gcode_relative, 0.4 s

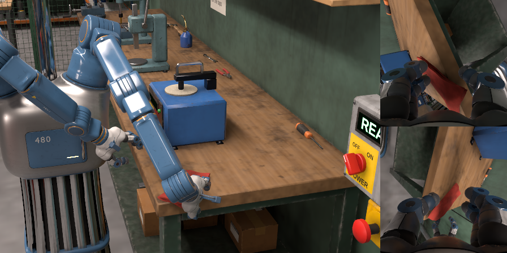R 251 212 957, -24 66 -71, -24 66 71, 39, tips 0 -18 116, 15 44 118, -15 44 118. L 436 397 874, -64 45 -62, 50 -36 -79, 50, tips 0 37 116, 15 -36 117, -15 -35 117. Camera 1710 8 1682, -88 25 -40, 27 96 0

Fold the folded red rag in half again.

T2 G91 G1 X-5.2 Y-1.1 Z-3.5 A0.0 B0.0 C-1.0 S61.9
T2 M100 (thumb) 0.0 7.4 -0.1
T2 M100 (index) -0.1 -6.4 -0.1
T2 M100 (middle) -0.1 -6.9 0.1
